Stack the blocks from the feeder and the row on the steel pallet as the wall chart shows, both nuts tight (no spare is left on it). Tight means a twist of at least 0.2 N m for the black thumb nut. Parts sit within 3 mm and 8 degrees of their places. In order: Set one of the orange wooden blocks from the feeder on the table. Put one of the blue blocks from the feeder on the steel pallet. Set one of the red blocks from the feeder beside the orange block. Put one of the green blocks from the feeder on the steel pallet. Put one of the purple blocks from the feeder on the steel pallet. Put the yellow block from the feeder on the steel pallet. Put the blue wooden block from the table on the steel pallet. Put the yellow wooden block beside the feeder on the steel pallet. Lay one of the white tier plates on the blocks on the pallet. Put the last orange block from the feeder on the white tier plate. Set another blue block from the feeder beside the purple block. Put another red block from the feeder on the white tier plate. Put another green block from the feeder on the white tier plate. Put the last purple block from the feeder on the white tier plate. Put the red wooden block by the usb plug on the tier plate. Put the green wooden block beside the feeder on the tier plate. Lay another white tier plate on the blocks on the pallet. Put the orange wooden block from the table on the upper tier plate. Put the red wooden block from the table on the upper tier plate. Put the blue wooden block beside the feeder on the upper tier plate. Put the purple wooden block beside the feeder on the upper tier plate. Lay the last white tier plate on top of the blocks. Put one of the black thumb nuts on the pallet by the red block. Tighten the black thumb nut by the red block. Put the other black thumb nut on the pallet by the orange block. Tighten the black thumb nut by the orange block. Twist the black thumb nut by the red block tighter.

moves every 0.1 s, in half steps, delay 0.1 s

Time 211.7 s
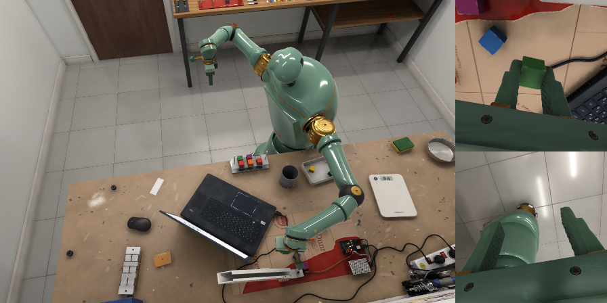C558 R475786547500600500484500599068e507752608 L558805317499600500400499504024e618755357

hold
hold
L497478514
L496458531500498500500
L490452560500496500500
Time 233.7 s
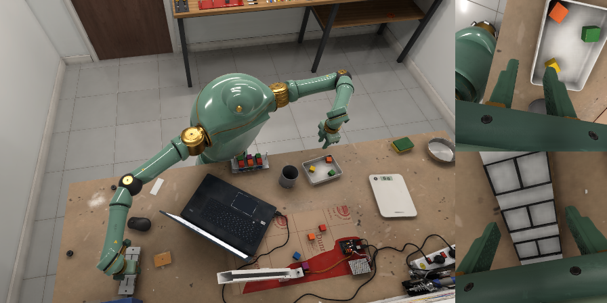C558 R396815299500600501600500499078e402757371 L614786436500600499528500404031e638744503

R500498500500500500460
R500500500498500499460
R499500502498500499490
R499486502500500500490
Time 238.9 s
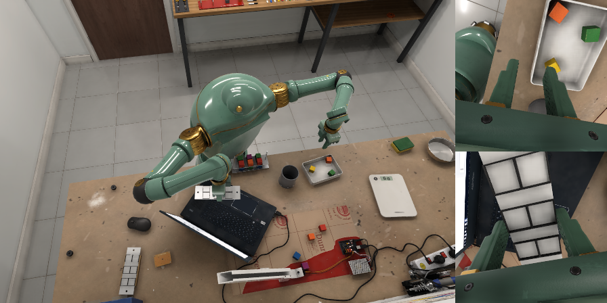C558 R490768367500600500501500600057e423739356 L614786436500600499528500404031e638744503

R499498502 B501508484
B503516466
B505523451
B506527442
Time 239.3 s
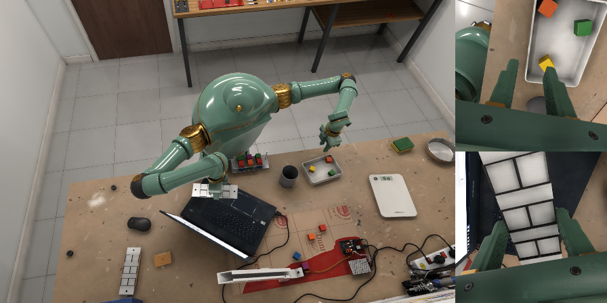C558 R486768370500600500507500600057e420739361 L614786430500600499521499402031e641744497

B506527443
B505523452
B503515467
B501507485
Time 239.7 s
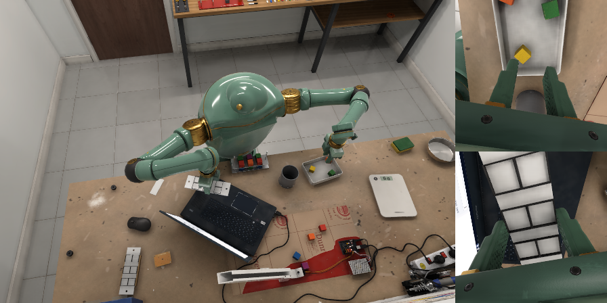C558 R479768375500600500523500597057e412739377 L615786415500600500506500400031e652744477

B500502496
B500501498
B500501497
B500502496
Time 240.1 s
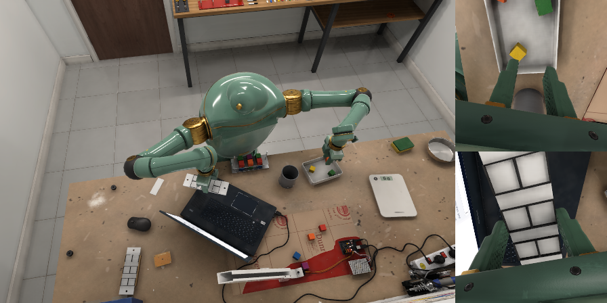C558 R478768376500600500524500597057e411739381 L614786414500600500505500400031e653744473

B501503494
B501504492
B501504491
B501505490
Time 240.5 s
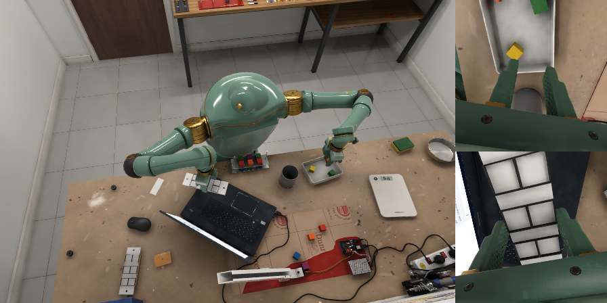C558 R477768377500600500526500597057e410739383 L614786412500600500503500400031e654744471

B501505489
B501506488
B501506487
B501507485
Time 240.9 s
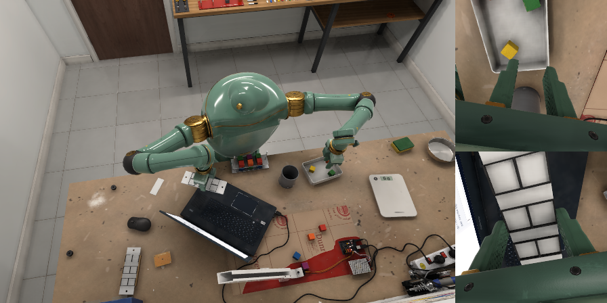C558 R476768378500600500529500596057e409739386 L614786409500600500499500400031e656744467

B501507484
B501508484
B501508484
B501508483
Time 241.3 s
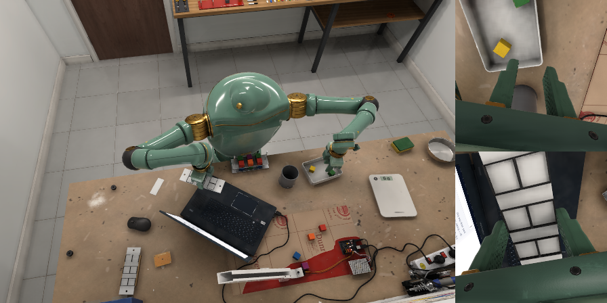C558 R474768381500600500534500594057e407739391 L613786405500600500495500400031e658744461

B502508482
B502509481
B502509482
B501509482
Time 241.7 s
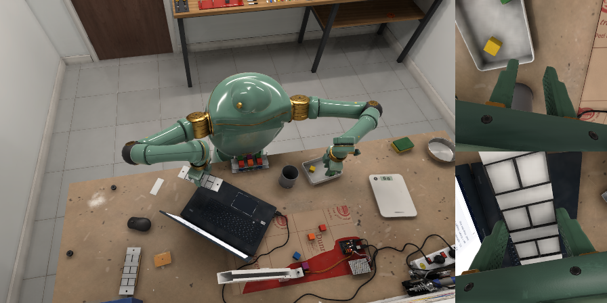C558 R471768383500600500539500592057e406739397 L612786399500600500489500401031e659744453

B501509482
B501508482
B502508482
B502508483
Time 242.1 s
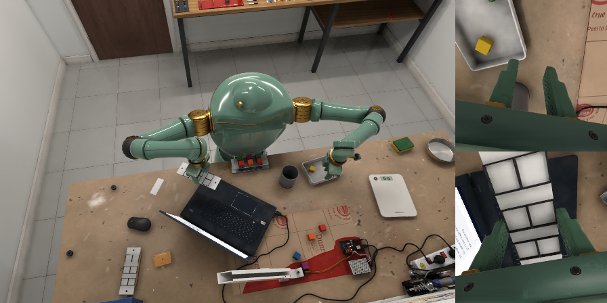C558 R469768386500600500544500590057e405739404 L611786395500600500484500401031e661744446

B501508483
B501508484
B501508484
B501507485
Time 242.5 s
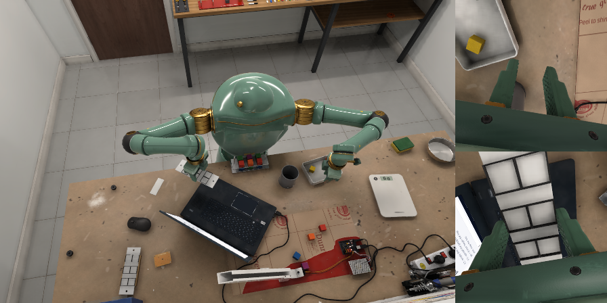C558 R468768389500600500548500588057e404739410 L609786391500600500479500402031e662744439

B501506486
B501506488
B501506489
B501505489
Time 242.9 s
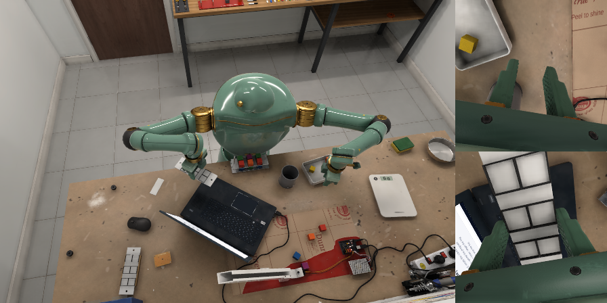C558 R466768391500600500552500586057e403739415 L608786387500600500475500403031e662744433

B501504490
B501504492
B501504493
B501503494
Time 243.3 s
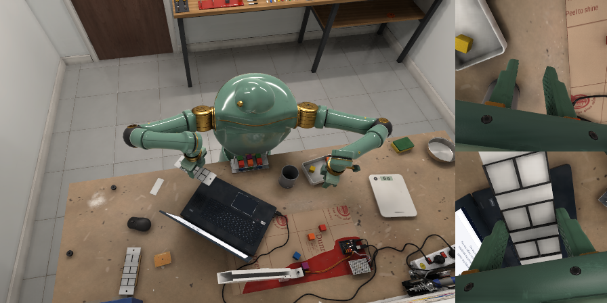C558 R465768392500600500554500584057e403739418 L607786385500600500473500404031e663744429

B500502496
B500501498
hold
B499502494
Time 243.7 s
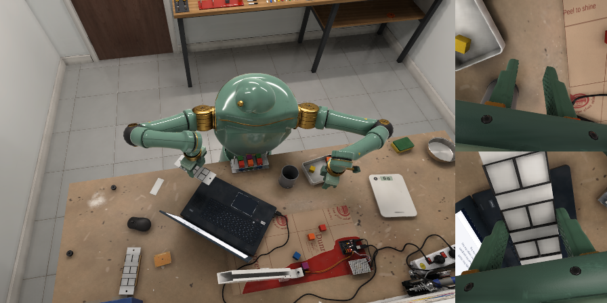C558 R465768393500600500555500584057e403739419 L606786384500600500472500404031e663744427

B497507483
B494514469
B492520456
B490525445
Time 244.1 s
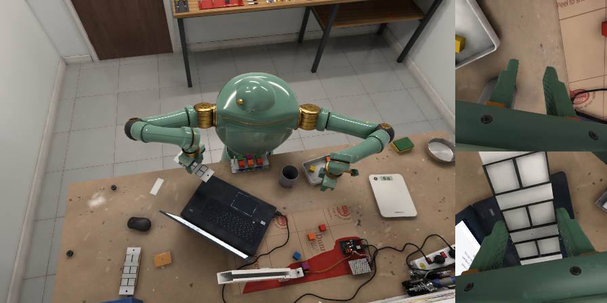C558 R463768399500600500560500580057e403739427 L603786381500600500465500406031e663744422

B489530435
B488532429
B487534425
B487534424
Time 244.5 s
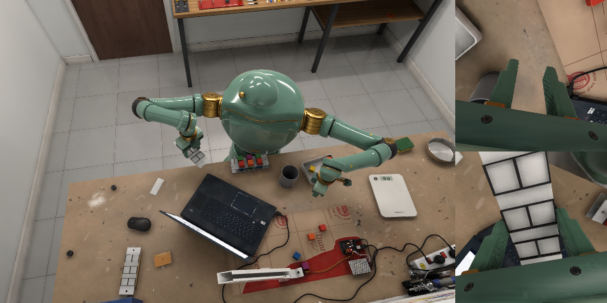C558 R459768418500600500574500567057e406739456 L594786373500600500448500415031e660744403

B487533426
B488531432
B490528440
B491523450
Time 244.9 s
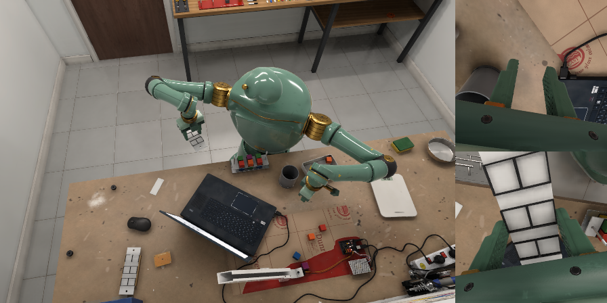C558 R460768440500600500587500550057e415739489 L581786368500600500431500428031e652744383

B493517461
B495511475
B497505488
B497503491
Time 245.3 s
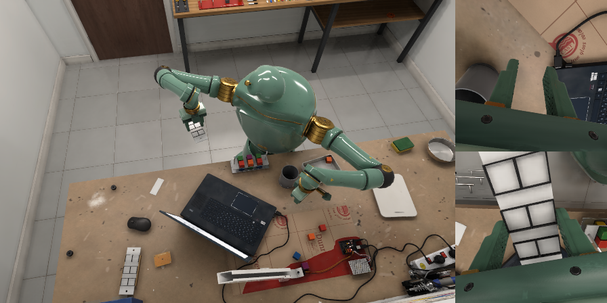C558 R461768450500600500591500541057e423739505 L575786366500600500424500435031e646744372

B493505481
B487509467
B482513455
B478516444
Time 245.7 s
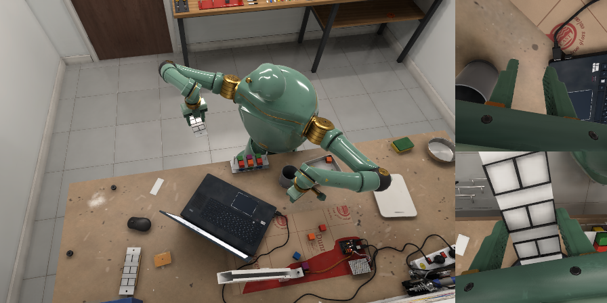C558 R463768460500600500594500534057e428739515 L570786368500600500420500440031e643744369

B474519434
B472521428
B471522425
B471522424
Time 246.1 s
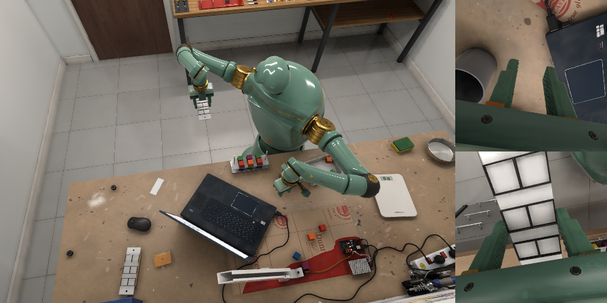C558 R471768486500600500599500515057e446739546 L558786375500600500410500457031e630744362

B471522426
B473520432
B477517441
B481514451
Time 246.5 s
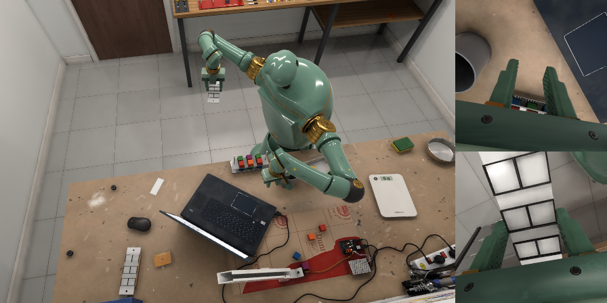C558 R485768512500600500600500494057e473739576 L547786384500600500403500477031e614744357

B485511463
B490507476
hold
hold
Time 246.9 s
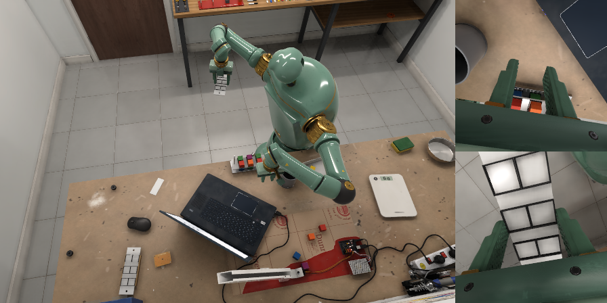C558 R493768522500600500599500484057e491739589 L542786390499600500401499486031e605744356

hold
hold
R502498496500498500500 L504498497
R500494473500488500500 L511500478
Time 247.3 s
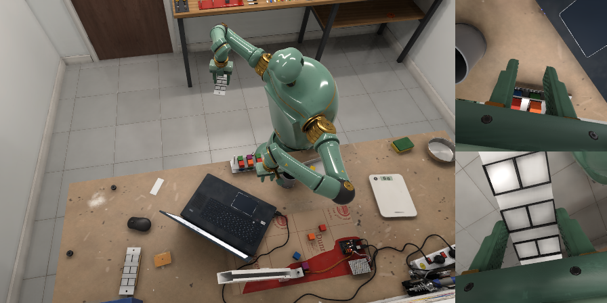C558 R493768522500600500599500485057e491739589 L542786389499600500401500486031e605744356

R501490445500476500500 L520502456
R502486419500462500500 L528502429
R503486403500454500500 L536500413
R508486394499450502500 L543498405
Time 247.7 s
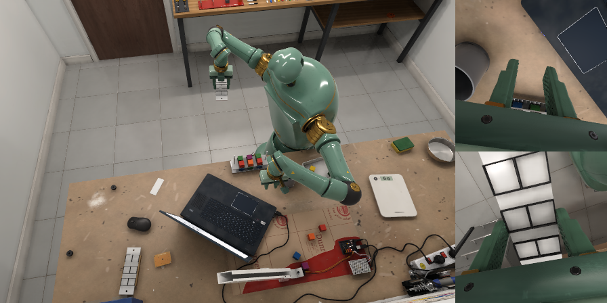C558 R492766509501600501600499506057e485736579 L547786378499600501401499486031e612747356

R516486392499450502500 L546496402
R524488393499450502500 L548496399
R534490396497448501500 L546498398
R544494401498448499500 L544500397
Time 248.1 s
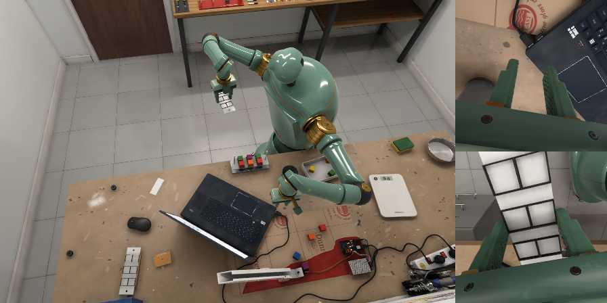C558 R496764487500600501591500541057e479729556 L556786357499600501401499486031e624752358

R552500403498448499500 L543498396
R554504404497450501500 L544498397
R554506404497450501500 L543500399
R554510404499448502500 L541498404
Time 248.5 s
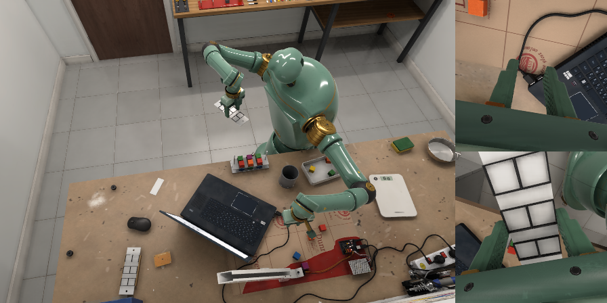C558 R507764466499600501570500572057e480726533 L566786336499600501401500486031e630754359

R552512403499448502500 L535498415
R550512404498450499500 L528498434
R548512403498450499500 L521498453
R547514401497450501500 L511498474
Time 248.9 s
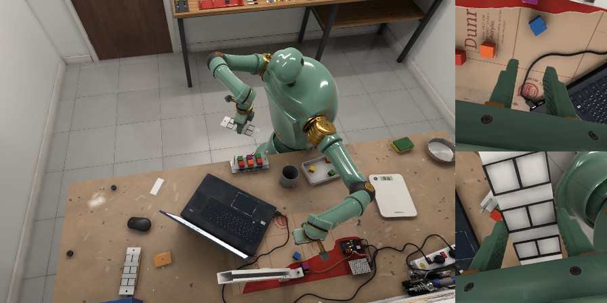C558 R517767445499600501538499592057e487724512 L573786319499600501401500486031e629754359

R546518402497450501500
R543530408497448501500
R539542417497452501500
R530554439497462501500
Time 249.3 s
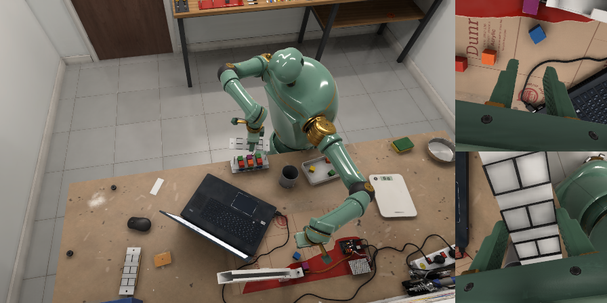C558 R527772425498600501502499600057e499725493 L574786317499600500401500486031e628754359

R518562464497472501500
R505554485496484500500
R500540496
R500520500 L502498501
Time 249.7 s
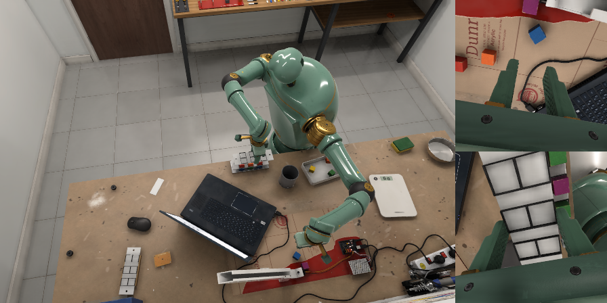C558 R530784418498600499484501599057e504732485 L573786317500600500401500486031e628754359

R501506503
hold
hold
hold
hold
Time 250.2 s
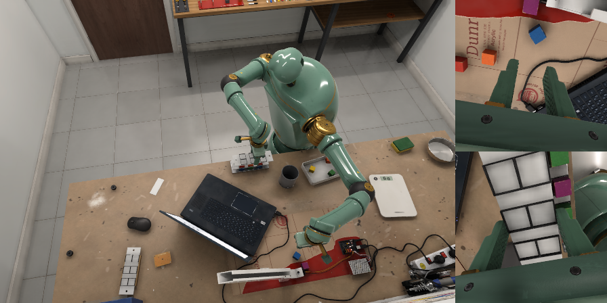C558 R530786418498600499485501599057e503734485 L574786317500600500401500486031e628754359

hold
R501498503
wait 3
R497504523
R495510542
R493512546
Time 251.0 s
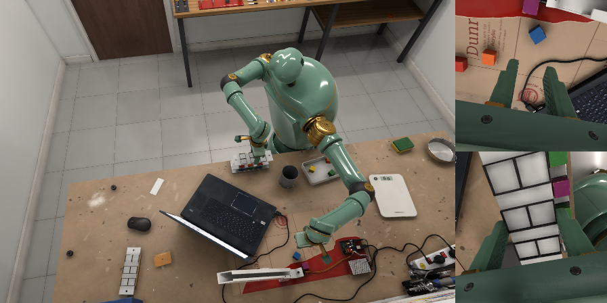C558 R530786420498600499485501599057e501734486 L574786317499600500401499486031e628754359

R495510538503500499500
R498506521
hold
hold
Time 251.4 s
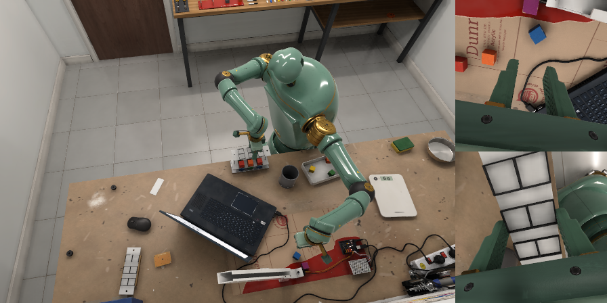C558 R529789427498600499485501599057e496735491 L574786317499600500401500486031e628754359

hold
R501500503
R503502504
R502504501
R500504500
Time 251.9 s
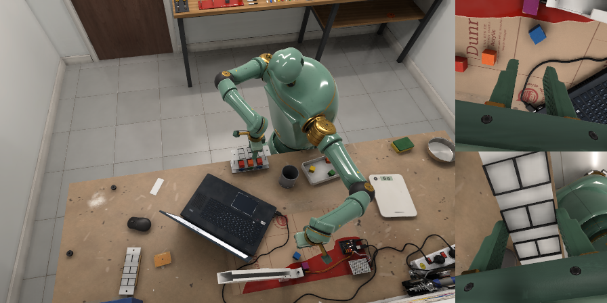C558 R529789428499600500485500599057e495735492 L574786317500600500401500486031e628754359

R500504500500498500500
R502504501500496500500
hold
hold
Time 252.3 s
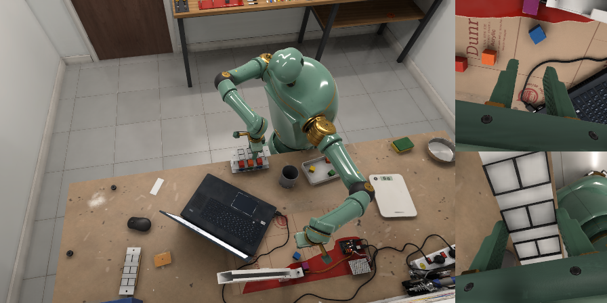C558 R529790428499600500483500599057e495736491 L574786317500600500401500486031e628754359

R502500501500502500500
R500502500500506500500
R499502502
hold
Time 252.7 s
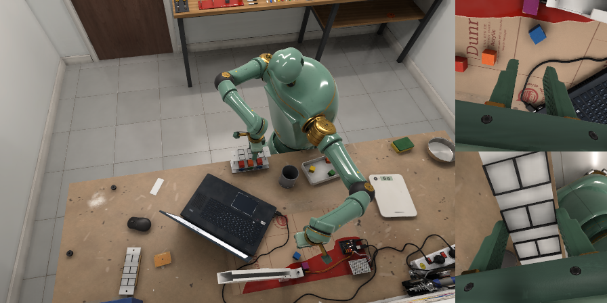C558 R529791428499600500485500599057e495736491 L574786317500600500401500486031e628754359

R501500503499500502500
R501500503500498500500
hold
hold
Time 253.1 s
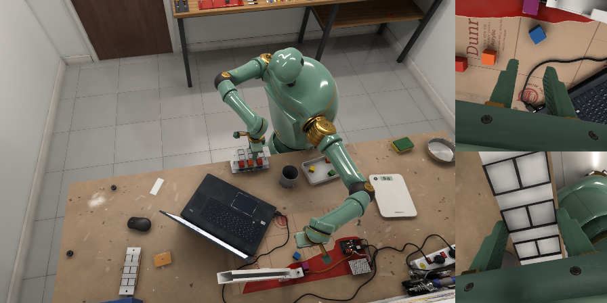C558 R529791428498600500484500599057e495736491 L574786317499600500401500486031e628754359

R500500500
hold
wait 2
R502522501
R500544500
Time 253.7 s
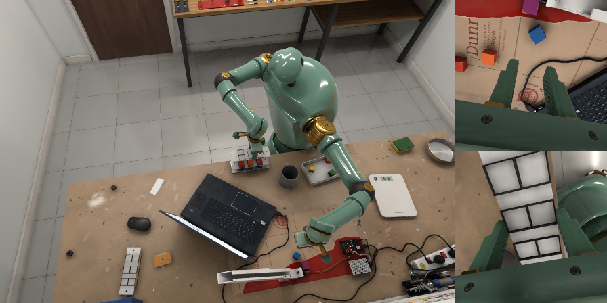C558 R529792428499600499485500599057e495736491 L574786317499600500401500486031e628754359

R500536500
hold
hold
hold
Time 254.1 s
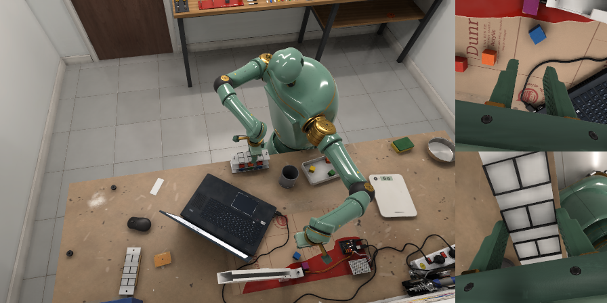C558 R529798428499600500485500599057e494740491 L574786317500600500401500486031e628754359

R499512502
R500524500
R500526500
R500520500
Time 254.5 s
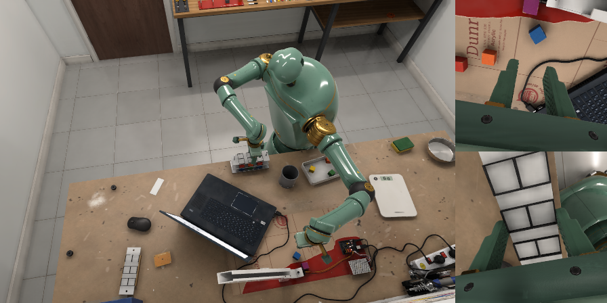C558 R529801428499600500485500599057e494742491 L574786317499600500401500486031e628754359

R501510503
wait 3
R500502500499500502514
R500502500499500502511
hold
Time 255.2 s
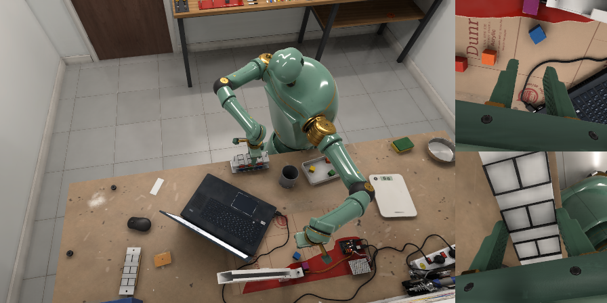C558 R529803428499600499485500599057e494744491 L574786317499600500401500486031e628754359

hold
hold
hold
hold
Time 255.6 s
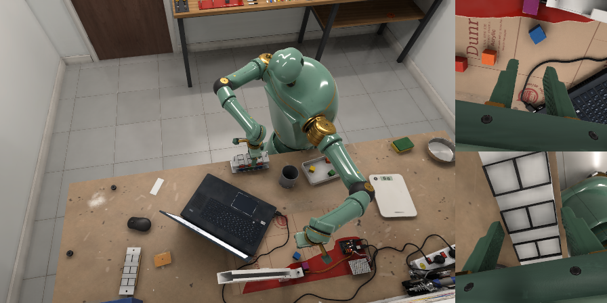C558 R528803428498600499485500599068e494744490 L574786317500600500401500486031e628754359

hold
R501486503 L511504510500500500515
R499466506 L528514525
R494450521 L547528541499498502500
R481444547e472476544 L560540554e579532535
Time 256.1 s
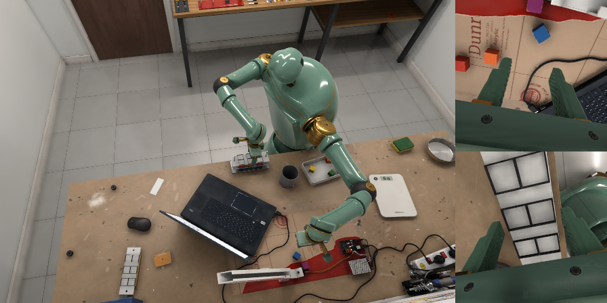C558 R528800428498600499485501599068e494742491 L576787319500600500401500486046e632755360

R470454574e456480565 L563550558500498500500e578538541
R463470593501500498500 L553556555e567536540
R459484600 L541556543503498499500e550526534
R457490604 L527550527502498501500e533520523
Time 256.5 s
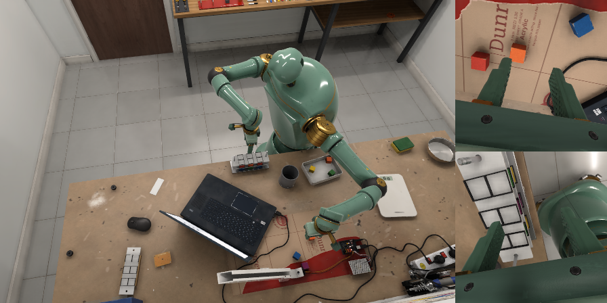C558 R523791442498600499485501599068e486737504 L588798330499600499401499485046e647761368

R457494606 L512534512e516512512
R456494608 L504514506e504506504
R456494608
R457492606
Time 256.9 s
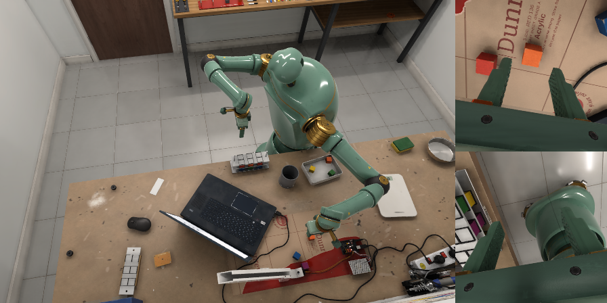C558 R513789463499600498485501599068e477737526 L591805334499600500401499484046e652764372

R457492601
R454494602
R454496602503500499500
R456496603
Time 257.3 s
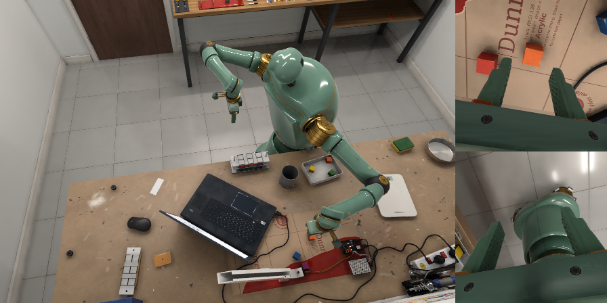C558 R504788485499600498485501599068e476737552 L591805334499600500401499484046e652764372

R456498603
R455500605
R455500605
R455498605
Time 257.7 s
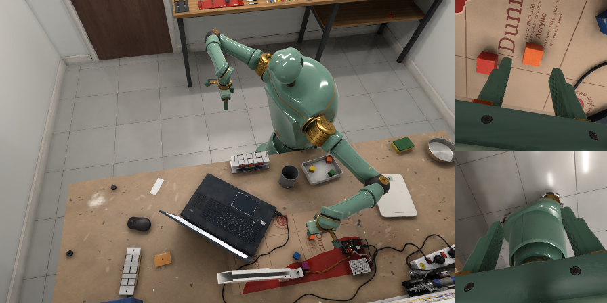C558 R494788506499600499484501599068e483740578 L591805334499600500401499484046e652764372

R458496602
R458494602
R458496602
R461496597503500499500
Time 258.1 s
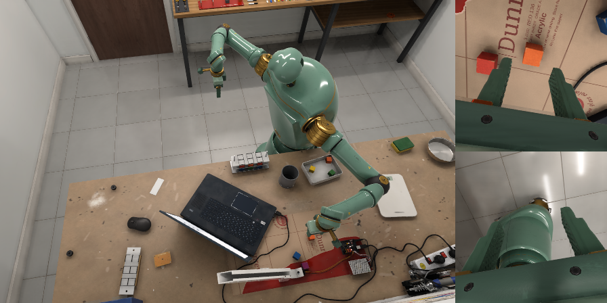C558 R485787528499600499484501599068e497746598 L591805334499600500401499484046e652764372

R468496582
R473498565
R480498544
R489500522
